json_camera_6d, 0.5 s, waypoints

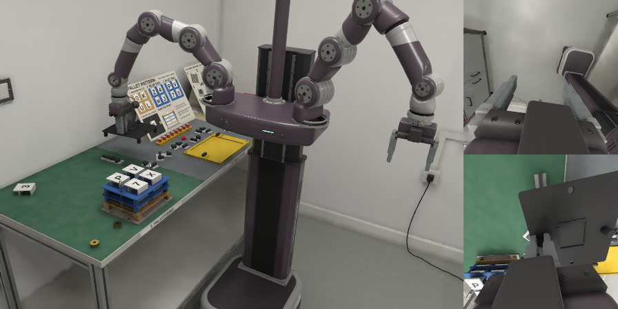R -467 -104 1678, -4 90 43, 35 -39 85, 14. L 518 20 1153, -4 90 43, -88 -24 42, 94. Base. Camera 817, 4 -90 -43
{"right": {"position": [-0.467, -0.104, 1.678], "rotation": [-0.935, -0.190, 0.300, 0.352, -0.388, 0.852], "gripper": 0.014}, "left": {"position": [0.518, 0.020, 1.153], "rotation": [-0.477, 0.361, -0.801, -0.878, -0.236, 0.416], "gripper": 0.094}, "base": [0.000, 0.000, 0.000]}

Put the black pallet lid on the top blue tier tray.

{"right": {"position": [-0.425, -0.075, 1.573], "rotation": [-0.978, 0.052, -0.202, -0.205, -0.431, 0.879], "gripper": 0.000}, "left": {"position": [0.519, 0.020, 1.153], "rotation": [-0.477, 0.361, -0.801, -0.878, -0.238, 0.416], "gripper": 0.094}, "base": [0.000, 0.000, 0.000]}
